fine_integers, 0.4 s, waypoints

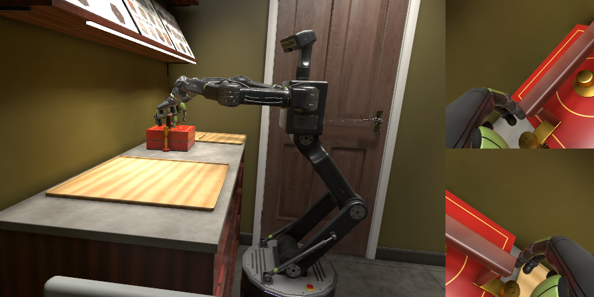R 678 -184 1001, 0 0 -100, 100 -5 0, 60, tips 15 9 125, 24 84 126, 6 85 125, -10 40 66, -21 39 59. L 673 59 1001, 0 0 -100, -97 24 0, 60, tips 15 -9 124, 24 -84 126, 6 -84 125, -10 -40 66, -21 -39 59. Base. Camera 289 1425 1196, 7 -97 -22, -100 -8 4
67751,-18407,100065,-22777,-21606,26,6048,1525,889,12467,2371,8410,12557,628,8465,12540,-971,3989,6602,-2104,3930,5915,67330,5947,100101,-19408,24700,74,6004,1501,-924,12424,2372,-8429,12556,607,-8426,12519,-1018,-3999,6574,-2140,-3933,5911,0,0,0

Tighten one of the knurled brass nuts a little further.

65041,-21545,104016,-20731,-23606,-38,6056,1523,856,12459,2351,8458,12546,558,8473,12527,-975,3988,6610,-2072,3905,5893,64879,9135,104050,-18706,25256,-8,6037,1521,-869,12442,2372,-8461,12560,597,-8506,12523,-1021,-3993,6600,-2125,-3933,5918,-3,2,1
